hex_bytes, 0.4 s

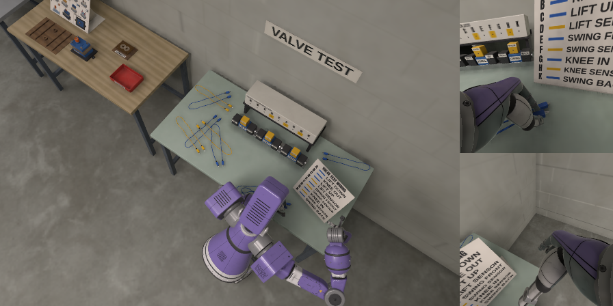R 607 1814 386, -8 84 53, 84 34 -42, 71, tips 16 -12 123, 15 105 124, 6 44 75, -10 40 66. L 396 2157 596, 42 90 -12, -27 0 -96, 1, tips 15 -35 124, 16 -58 125, 6 -44 72, -10 -40 64. Base. Camera 2198, 2 91 41, 100 -2 0

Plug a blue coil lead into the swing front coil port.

8008008008008008004228008008008008008008008008008008008008807F9684800800800FEB8008008008008008008017FE7DF8007FF7E1800800800
